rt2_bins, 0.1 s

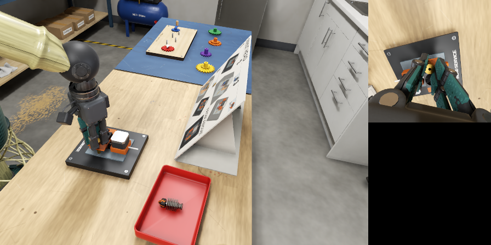R 644 92 86, 0 2 -100, -95 31 0, 17. Camera 1025 -255 573, -26 71 -65, 91 41 8

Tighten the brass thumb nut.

0 128 128 128 128 128 128 191
